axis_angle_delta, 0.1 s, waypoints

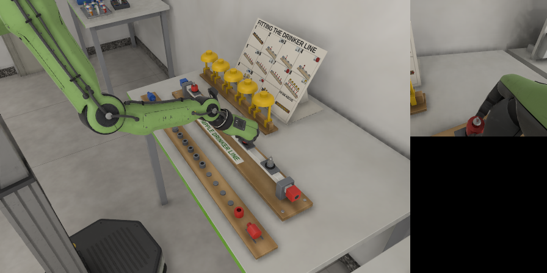R 537 -351 99, 34 26 -90, 60 -80 0, 12, tips 15 28 124, 15 64 125, 7 45 62, -10 43 55. Base. Camera -48 -939 786, 45 63 -63, 78 -62 -7

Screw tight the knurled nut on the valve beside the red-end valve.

position: 0.0 0.0 0.0; rotation: 0.51 -0.62 -0.59 1.2; gripper: 0.0; thumb: 0.3 1.6 -0.4; index: 0.3 -1.7 -0.5; middle: 0.0 0.0 0.0; ring: 0.0 0.0 0.0
base: 0.0 0.0 0.0
